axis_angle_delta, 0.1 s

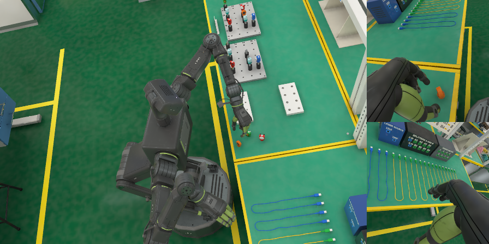R 318 -403 331, 0 0 -100, 94 -34 0, 96, tips 15 -12 123, 21 106 124, 4 106 125, -13 107 122, -28 104 102. L 338 98 91, -24 -26 -93, -75 67 1, 26, tips 15 -19 124, 15 -75 125, 7 -43 74, -10 -40 66, -22 -39 60. Camera 519 -871 1750, -24 51 -83, 97 15 -19

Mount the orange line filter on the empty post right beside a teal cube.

right position: 0.0 0.0 0.0
left position: 0.4 -2.6 -2.0; rotation: -0.82 0.44 -0.36 1.1; gripper: 2.5; thumb: 0.0 0.0 0.0; index: 0.0 0.0 0.0; middle: 0.0 0.0 0.0; ring: 0.0 0.0 0.0; little: 0.1 0.0 -0.1
